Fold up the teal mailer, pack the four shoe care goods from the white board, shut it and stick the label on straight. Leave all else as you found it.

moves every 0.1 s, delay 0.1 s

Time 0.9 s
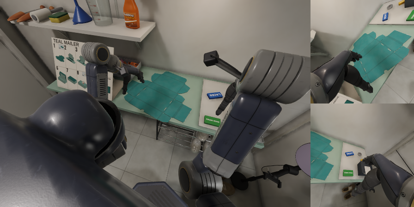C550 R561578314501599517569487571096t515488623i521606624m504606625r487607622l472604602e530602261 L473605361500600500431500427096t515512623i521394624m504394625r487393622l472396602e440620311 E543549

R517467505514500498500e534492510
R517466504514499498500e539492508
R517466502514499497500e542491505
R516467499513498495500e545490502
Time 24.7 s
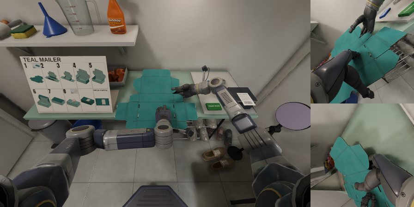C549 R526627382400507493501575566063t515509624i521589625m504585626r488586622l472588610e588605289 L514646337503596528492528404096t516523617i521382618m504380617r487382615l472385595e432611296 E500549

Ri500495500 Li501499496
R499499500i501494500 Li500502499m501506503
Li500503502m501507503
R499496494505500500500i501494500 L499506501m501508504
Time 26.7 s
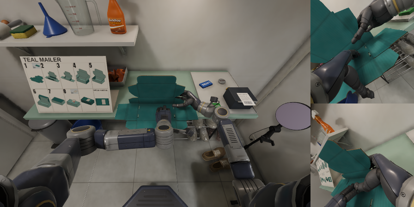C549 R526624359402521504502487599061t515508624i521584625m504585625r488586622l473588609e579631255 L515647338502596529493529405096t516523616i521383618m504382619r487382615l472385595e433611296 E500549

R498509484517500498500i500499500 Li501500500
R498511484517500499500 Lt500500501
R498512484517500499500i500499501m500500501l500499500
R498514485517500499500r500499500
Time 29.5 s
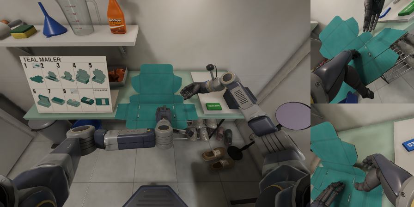C549 R542628371422557474496537593062t515508624i521586625m504585625r488586621l473588609e598602283 L515647338502596529492529405096t515524617i521384617m504382619r487382615l472385595e432611296 E500549

R499500499500499499500
R499504498500496493500 Lm501512503
R499508497501493487500
R498509495502492485500e502486508 Lt500497500
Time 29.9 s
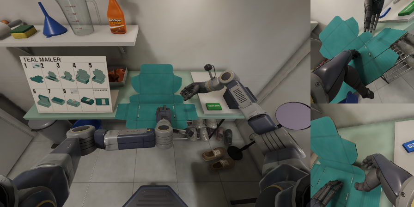C549 R542630370428562471495537593062t515508624i521586625m504585625r488586621l473588609e598600284 L515647338502596529492529405096t515524617i521384617m504382619r487382615l472385595e432611296 E500549

R498509492503491485500
R499504487506491486500
R500499482510491488500 Lt500499501
R500497480512491490500 Lt501500501
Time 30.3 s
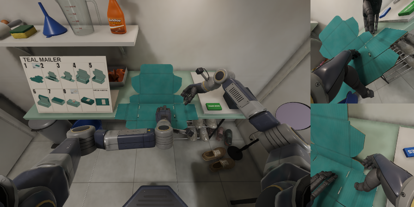C549 R543634366447578468490532594062t515508624i521586625m504585625r488586621l473588609e600596286 L515647338502596529492529405096t516521617i521384617m504383619r487382615l472385595e433611296 E500549

R497496481512490491500 Lt502501501
R495496482512490492500 Lt501500500
R493496484511490492500i501498500
R490497487511489491500i501497500e506498494 Lt500499500
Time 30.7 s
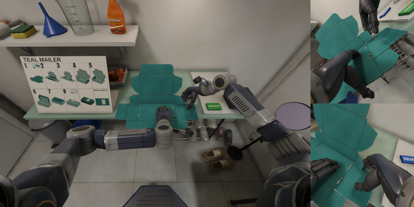C549 R542632358463590477480516597063t515508624i520587625m504585625r488586621l473588609e605598279 L515647338502596529492529405096t516523617i521384617m504383619r487382615l472385595e432611296 E500549

R488498490512489491500e504497497
R486498492512490491500
R484498493512490492500
R483500495513490492500 Lm501512504
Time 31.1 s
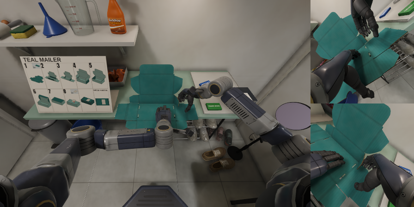C549 R538632355477597488468505595062t515508624i521585625m504585625r488586621l473588609e606597277 L515647338502596529492529405096t516523617i521384617m504383619r487382615l472385595e432611296 E500549

R485501495514492493500 L500503498t500501501
R495499482514497496500 L499491496
R506496469513502500500e512517460 L498478493
R507495476508503501500i500500501 L496471494497505501500m501505501
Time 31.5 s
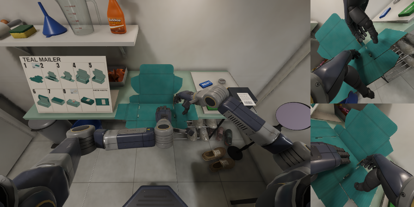C549 R534632352487599506458490590061t515508624i521584625m504585625r488586621l473588609e607600272 L515646337502596528492528404096t516524617i521384617m505388621r487382615l472385595e433611296 E500549

R502497490 L492472498497510501500t499500499m500492497e483485506
Ri500501500 L488482502497514501500m499490496e473486502
L485490504497516501500m499491497e468488497
L485494503497518501500e466488493
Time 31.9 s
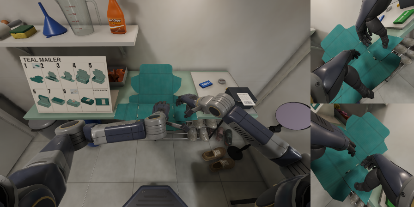C549 R535631346487598513461483590061t515508624i521584626m504585625r488586621l473588609e609603264 L511635336504597523479524405096t516524617i521384617m505387620r487382615l472385595e426606298 E500549

L486494503497518501500m500498500e467487492
L487496503497518501500e471485493
L488497505497518501500
L489499506497518502500
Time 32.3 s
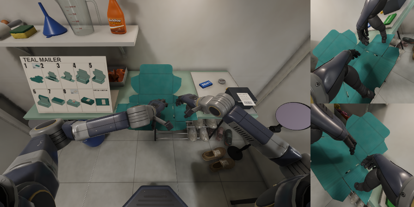C549 R535631346487598513461483590062t515508624i521585625m504585625r488586621l473588609e609603264 L505633338508598516451518415096t515524617i521384617m504383619r487382615l472385595e412600295 E500549

L489500507497518502500
L490501508498518502500
L491502508498518502500
L492503509497518503500
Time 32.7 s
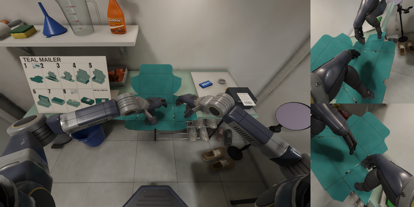C549 R536631346487598513461483590062t515508624i521585625m504585625r488586621l473588609e609603264 L501633341508599511429513431096t515524617i521384617m504383619r487382615l472385595e404592294 E500549

L493504510497518503500
L494504510498518503500
L496505510498518503500
L497505511498518503500
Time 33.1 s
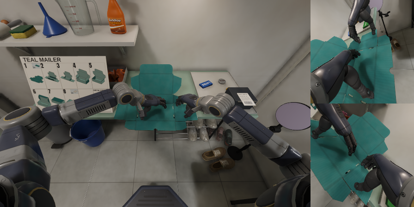C549 R536631346487598513461483590062t515508624i521585625m504585625r488586621l473588609e609603264 L498635346505600505412507452096t515524617i521384617m504383619r487382615l472385595e402585296 E500549

R499499497502500500500 L498505510498518504500
R496497485507500501500 L500506510499518504500e517499512
R491496472513501501500 L500507510499518504500
R484499464515502502500 L500508509499516504500
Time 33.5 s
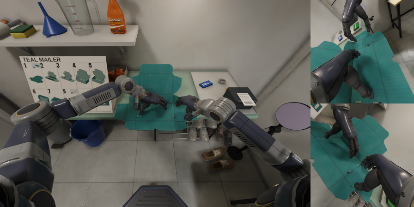C550 R534630342486597520461476589062t515508624i521585625m504585625r488586621l473588609e609606260 L497638351500600501403500478096t515524617i521384617m504383619r487382615l472385595e408584300 E500549

R478504462515501503500 L501510507499513503500
R475511464513500503500e477528448 L501511504499508502500
R475517469510500503500e485514457 L499511501
R480526481508500504500e494503471 L499511499
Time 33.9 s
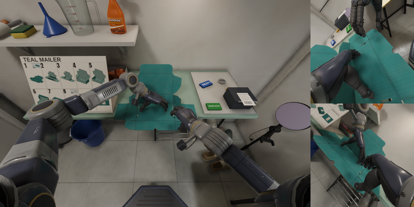C549 R525633328483590540464456582062t515508624i521585625m504585625r488586621l473588609e601620238 L498641354498600500400498494096t515524617i521384617m504383618r487382615l472385595e416585304 E500549

R487531492507500503500e498500482
R494523498
R499509499500499501500 Lm499501502
hold
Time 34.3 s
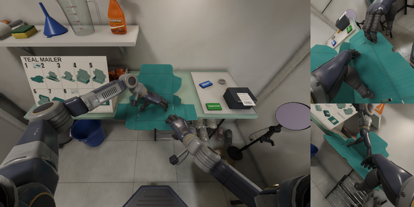C549 R520642325480586548466448578062t515508624i521585625m504585625r488586621l473588609e598621229 L498642355500600501400500494096t515524617i521384617m505382617r487382615l472385595e416587304 E500549

R501500500500500500500 Lt500496502m499499500
Lt500491503i500502501m499500500
Lt500487505i500505502m499501501
Lt500486505m499502502
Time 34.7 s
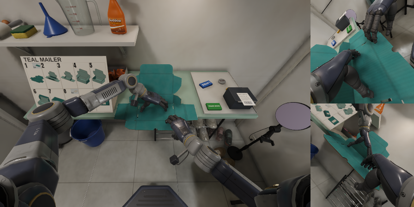C549 R520643325479586547466448579062t515508624i521585625m504585625r488586621l473588609e599621229 L498642355500600501400500494096t515521617i521384617m505382616r487382615l472385595e416587304 E500549

Lt500485505i499506502m499503502
R501500500 Lt500486504
R502500500
hold
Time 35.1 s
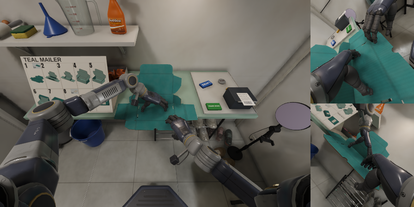C549 R520643325479586547466448579062t515508624i521585625m504585625r488586621l473588609e599621229 L498642355498600500400498494096t514516620i521386618m505383617r487382615l472385595e416586304 E500549

Lt501490503i500504502
Lt501492503i500503502
Lt501493503
R497500506e500501510 Lt501495502i500502501m500501502
R493501518e498505525 Lt500498501
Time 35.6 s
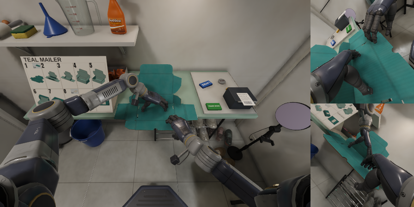C549 R520643325479586547466448579062t515508624i521585625m504585625r488586621l473588609e599621229 L498642355498600500400498494096t515515620i521387619m504383617r487382615l472385595e416586305 E500549

R492495522500502500500e493508528 Lt501500500i500501500
R495484517500504500500 Lt500501499i500499500m499500501
R499476512499506499500 Lt500502499
R503473512496509498500 Lt500502499m499499501
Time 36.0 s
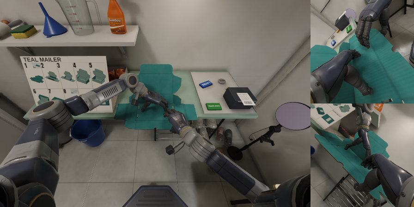C549 R518640332481586547468449580065t515505624i521585625m504585625r488586621l473588609e597623239 L498642355499600500400499494096t515516620i521387619m505383617r487382615l472385595e416586304 E500549

R505475514494512498500t500506501 Lt500503499i500499499
R508480517493513498500t500508501 Lt500504498
R509487520491513498500t499509501 Li501498499
R508493523489512497500t499510500 Li501499500
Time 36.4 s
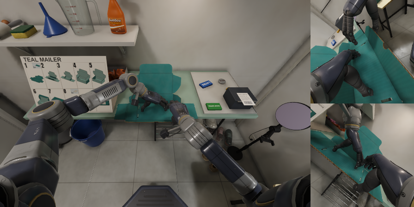C549 R521630339491591541482458589067t516503624i521585625m504585625r488586621l473588609e586629249 L498642355499600501400499493096t515518619i520385618m503382617r487382615l472385595e416586304 E500549

R505498526488511498500 Lt500499501i501501501
R504501529487509498500t498511500
R503506531488507499500t498512500
R503511531491505499500t498513500
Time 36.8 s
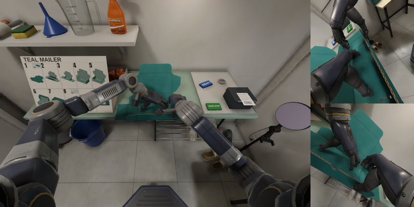C549 R523630350499597523495477597067t516503624i521585625m504585625r488586621l473588609e581625269 L498642355499600501400499493096t514519619i521384618m501380616r487382615l472385595e416586304 E500549

R504508516497501500500t499513500 Lm503503502
R505497492506497500500t499513500 Lt501498501i500502501
R507491474513495500500e508517462
R506493466514494501500t498508500e504522447
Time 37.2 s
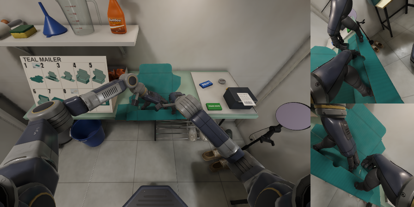C549 R523632353499598520495480598060t516510624i521585625m504585625r488586621l473588609e581623273 L498642355499600501400499493096t515519619i521384618m501380616r487382615l472385595e416586304 E500549

R506498468512494501500e496523440
R506502474510495501500t498501500e495517444
R506504479508496501500t499498500e505506454
R505505482506497501500t501493500e515496468
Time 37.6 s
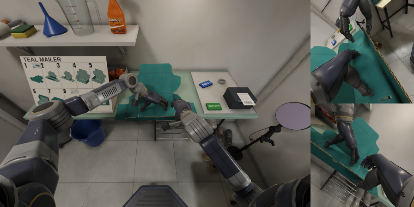C549 R526630341495593537488463592053t514517624i521585625m504585625r488586621l473588609e580632250 L498642355499600501400499493096t515519619i521384618m501380616r487382615l472385595e416586304 E500549

R503504489t501492500e512495483
Rt501493500e504498496
hold
hold
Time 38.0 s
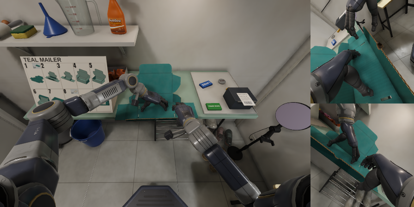C549 R527632336493591542486458589061t515509624i521585625m504585625r488586621l473588609e584631241 L498642355499600501400499493096t515519619i521384618m501380616r487382615l472385595e416586304 E500549

R512501503501497500500
R524502507503494501500
R526501512503494501500
R520497517502496501500
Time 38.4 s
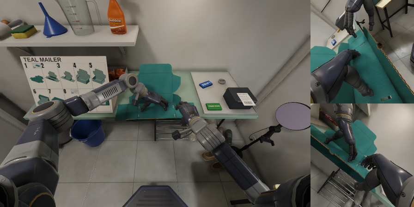C549 R533632338491590544481455588062t515508624i521585625m504585625r488586621l473588609e591627239 L498642355499600501400499493096t515519619i521384618m501380616r487382615l472385595e416586304 E500549

R509494523502498500500
R500492526
R490493525501501500500
R482495522501504500500t500502500
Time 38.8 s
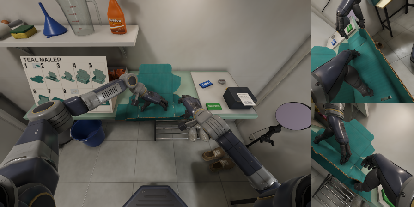C549 R536630349489589545479454586064t515506624i521585625m504585625r488586621l473588609e597623246 L498642355499600501400499493096t515519619i521384618m501380616r487382615l472385595e416586304 E500549

R475496514501507500500
R477497507501507500500t501503500
R500497500501499500500
R526497494501489501500t502503500e534484482
